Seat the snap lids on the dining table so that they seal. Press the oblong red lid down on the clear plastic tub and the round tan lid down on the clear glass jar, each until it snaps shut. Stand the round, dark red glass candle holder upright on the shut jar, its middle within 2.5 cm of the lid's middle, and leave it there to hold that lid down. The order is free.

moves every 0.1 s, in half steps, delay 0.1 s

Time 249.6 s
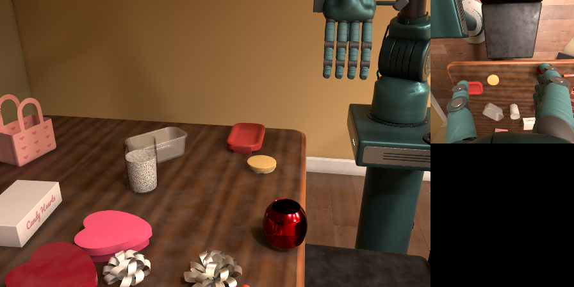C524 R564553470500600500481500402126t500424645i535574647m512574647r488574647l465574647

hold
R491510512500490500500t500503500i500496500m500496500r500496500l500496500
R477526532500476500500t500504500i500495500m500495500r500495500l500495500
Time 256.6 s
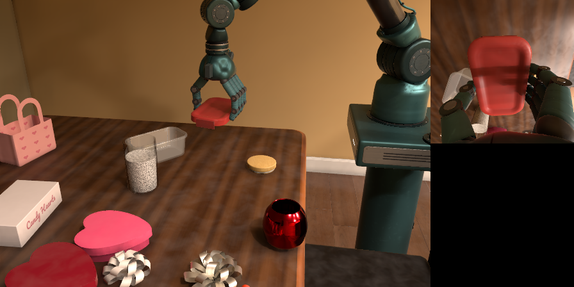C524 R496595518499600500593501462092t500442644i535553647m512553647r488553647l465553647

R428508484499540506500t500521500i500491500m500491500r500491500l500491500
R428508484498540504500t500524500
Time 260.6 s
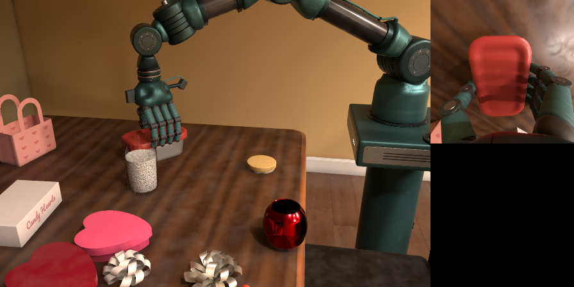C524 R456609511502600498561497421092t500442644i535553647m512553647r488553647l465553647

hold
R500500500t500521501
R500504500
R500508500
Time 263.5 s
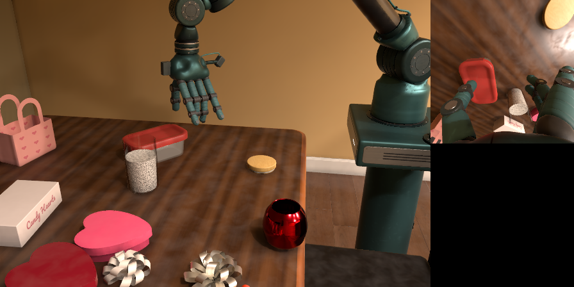C524 R482592504496600496556499417092t500441645i535600632m512552647r488551647l465598633

R608536474498504504500t500503499m500499500r500500501
R610536473498506504500i500504496m500502500r500502500l500504496
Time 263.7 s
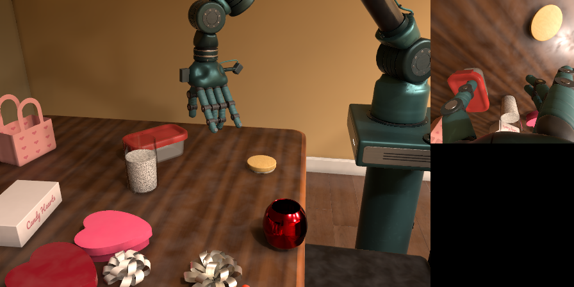C524 R493596501495600496555500417093t500441645i535600632m512553647r488553646l465598634

R608536474
R604534475498504501500
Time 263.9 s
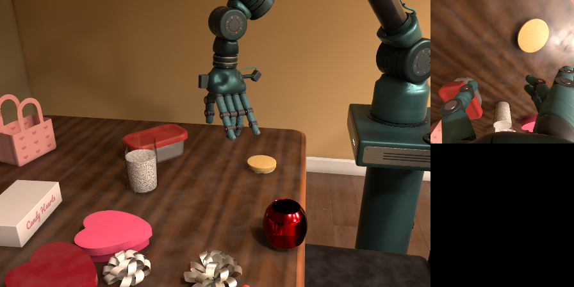C524 R503600499493600496553500415091t500443645i535600631m512553647r488553647l465597634

R596532478497504502500
R586530478
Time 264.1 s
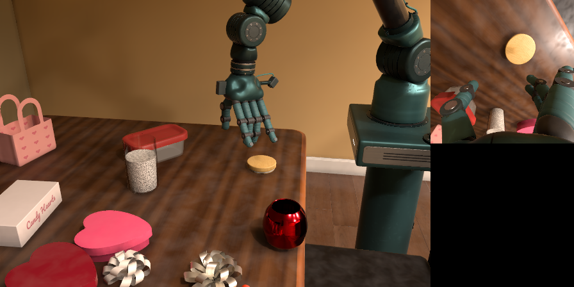C524 R513603496492600495552500415092t500444645i535600632m512554647r488554647l465597634

R576526481498502501500l500504497
R552518486
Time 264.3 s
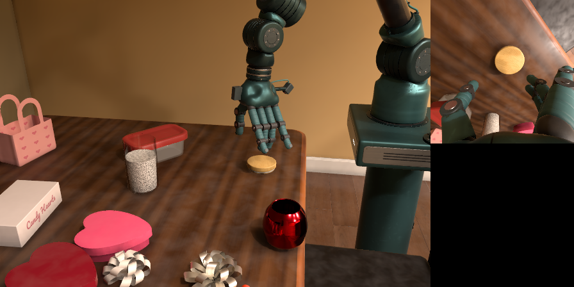C524 R521606494491599494552500414092t500444645i535600632m512554647r488554647l465597634

R525508494500500500500
R506502498l500504496
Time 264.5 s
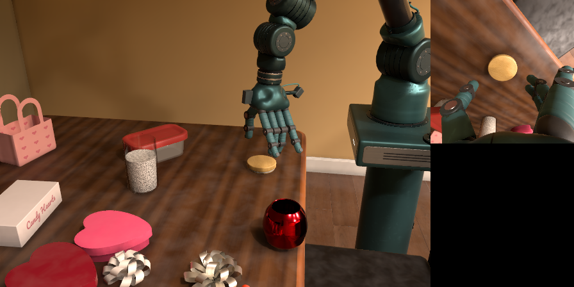C524 R526607493491599494551500414092t500444645i535600632m512554647r488554647l465599632

hold
Rl500504497
R500504500t500502500i500503497m500499500r500498500l500503497
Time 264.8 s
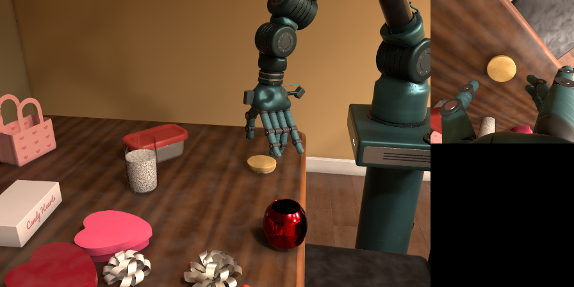C524 R527607493491599494551500414092t500444645i535600632m512554647r488554647l465599632

R500522500t500504500m500496500r500496500
R500542500t500509500i500502498m500493500r500493500l500499500
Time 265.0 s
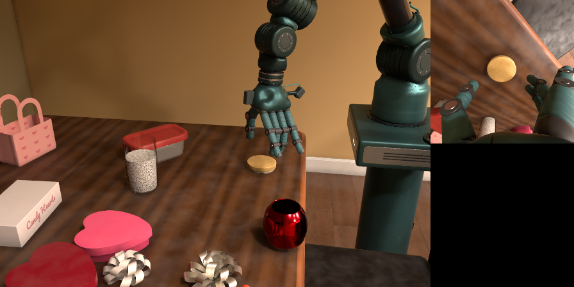C524 R527608493491599494551500414091t500444645i535600632m512554647r488554647l465601630

R500552500t500501500i500503497m500499500r500499500l500501499
R500550500t500501500m500499500r500499500
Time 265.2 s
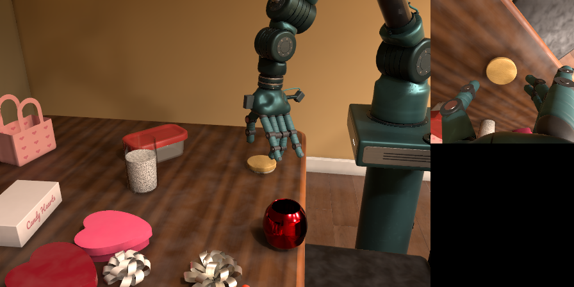C524 R527611493491599494551500414085t500447645i535599632m512551647r488550647l465601630

R500544500t500511500i500502498m500490500r500489500l500499502
R500536500t500499500i500504496m500499500r500499500l500501500
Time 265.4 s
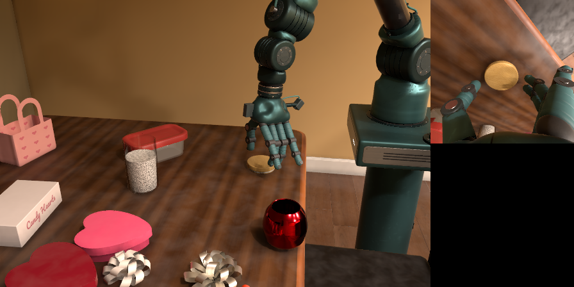C524 R527616493491599495551500414084t500448645i535599633m512550647r488550647l465602629

R500520500t500499500i500503498r500502500
hold
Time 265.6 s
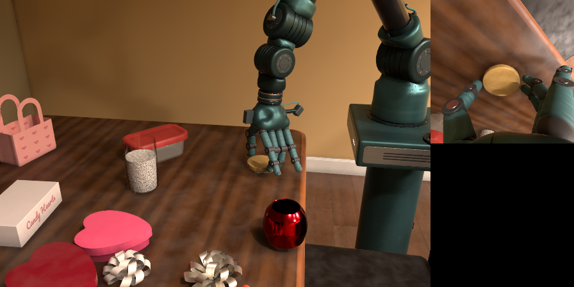C524 R527620493491599495551500414074t500452645i535598633m512545647r488544647l465602630

Ri500504496
hold
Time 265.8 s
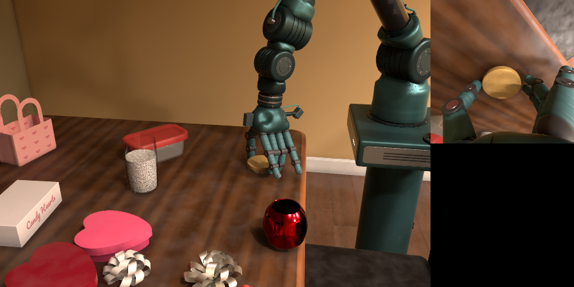C524 R527621493491599494551500414081t500449645i535600632m512548647r488548647l465602630

hold
Rt500504500m500497500r500496500
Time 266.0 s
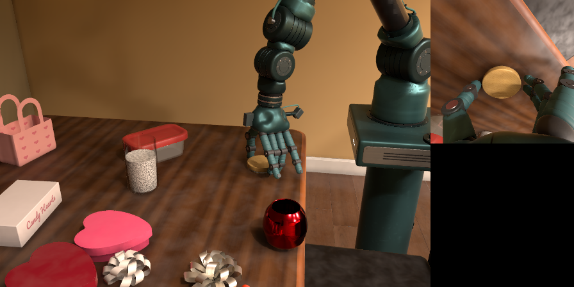C524 R527621493491599494551500414082t500448645i535601630m512549647r488549647l465601630

Rt500508500m500493500r500493500
Rt500511500m500490500r500490500
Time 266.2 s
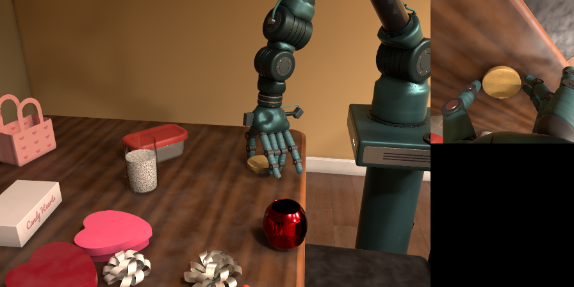C524 R527621493491599494551500414079t500450645i535602629m512547647r488547647l465601630

Rt500502500m500498500r500498500l500501499
Rt500512499i500497503m500491499r500491499l500499501
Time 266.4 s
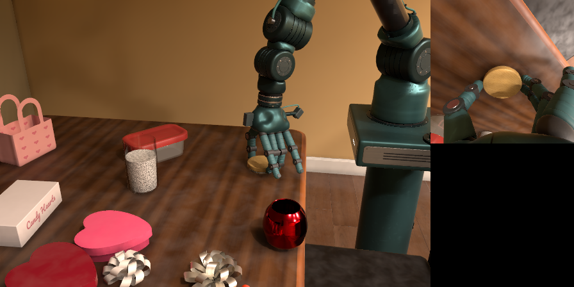C524 R527621493491599494551500414070t500454645i535602629m512542647r488543647l465601631

Rt500526495i500495504m500481497r500480497l500497503
Rt500536491i500494505m500473495r500472495l500494505
Ri500494505m500475495l500492506
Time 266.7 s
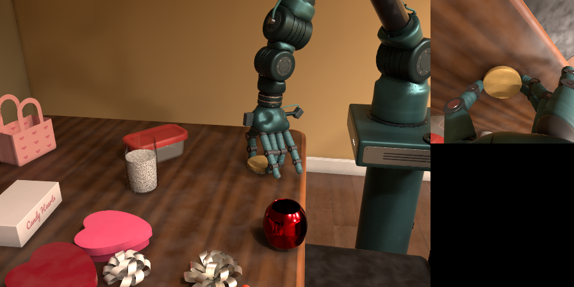C524 R527621493491599494551500414067t500456645i535600631m512541646r488541646l465600632

R494484499t500537490i500494505m500470494r500468494l500493505
R488456497t500536490i500493505r500469493l500494504
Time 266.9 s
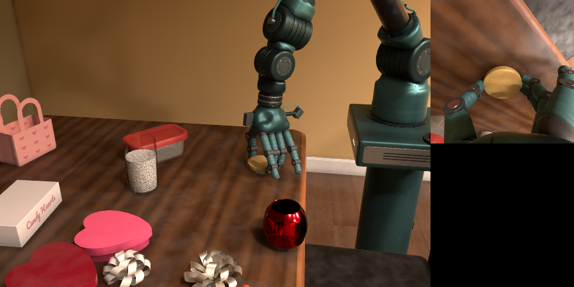C524 R527621493491599494551500414066t500457644i535597634m512541646r488542646l465596635

R467432490500502500500t500535491i500493504m500471494l500493504
R443424480500504500500i500493504r500470494l500493504
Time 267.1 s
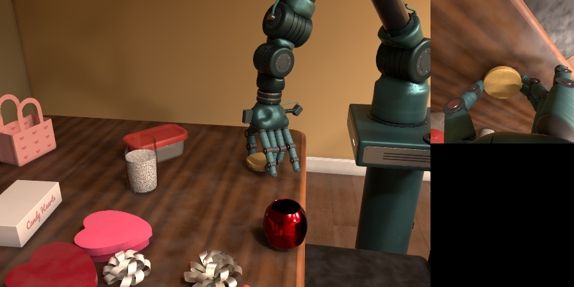C524 R526618493491599494551500414065t500457644i535593637m512541646r488541646l465591638

R421428474500504500500t500534491i500493504m500472494l500493504
R408434471500504500500i500493504r500471494l500493504
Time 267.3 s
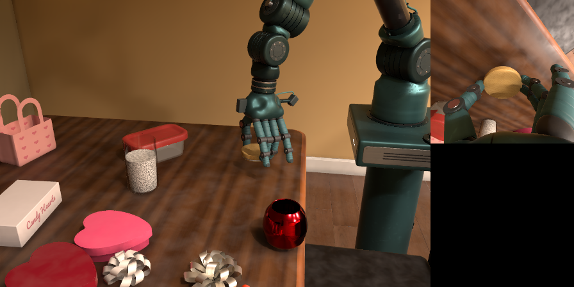C524 R521610491491599494550500414066t500457644i535588640m512541646r488541646l465587641

R404440469500504500500t500533492i500493504
R402440469500506500500i500494503m500473495l500496502
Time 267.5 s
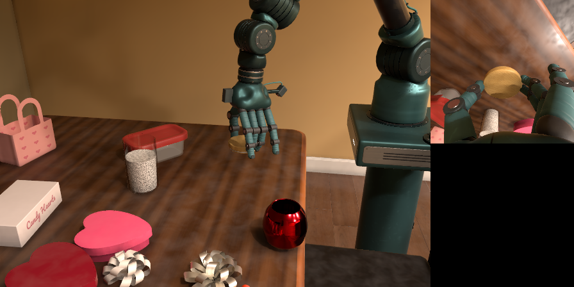C524 R512603488491599495549500413066t500457644i535584642m512541646r488541646l465583643

R402440469i500495502
R402442469500504500500
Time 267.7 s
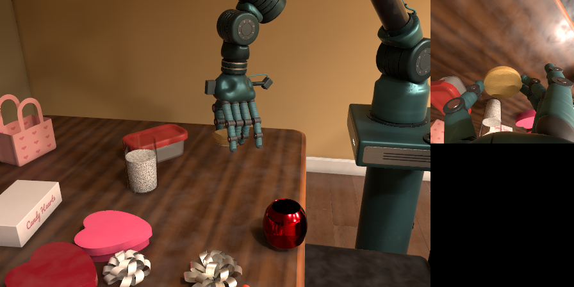C524 R502597485491599495548500412066t500457644i535580644m512541646r488541646l465581644

R399444468501504502500l500498500
R398450467501506502500
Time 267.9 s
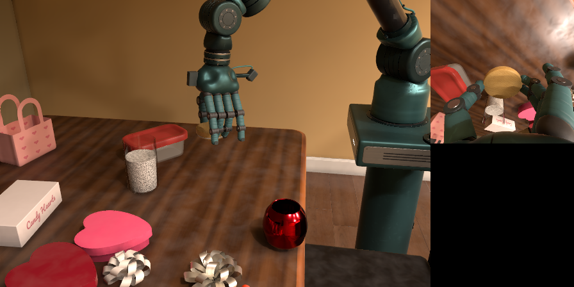C524 R493591482491600495547500412066t500457644i535578645m512541646r488541646l465580645

R395460466
R395474466498506501500
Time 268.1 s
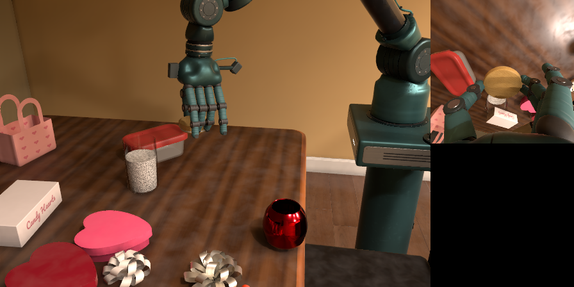C524 R483586479491600496545500411066t500457644i535577645m512541646r488541646l465578645

R402488469
R408498471498504501500
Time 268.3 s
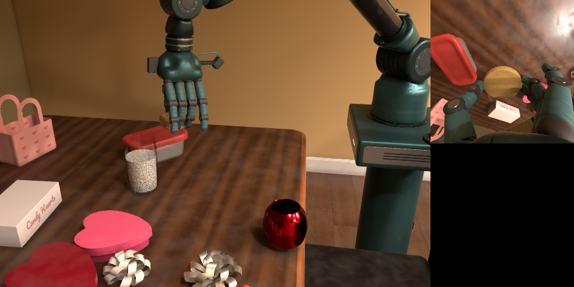C524 R472583476491600496544500410066t500457644i535577645m512541646r488541646l465578645

R424506475t500535491m500471494r500469494
R434512479501502502500t500536490r500469493
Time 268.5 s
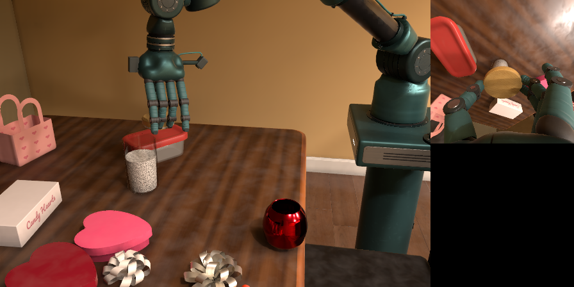C524 R463582473491599495542500409066t500457644i535577645m512541646r488541646l465578645

R458512487m500470494
R480508493t500537490
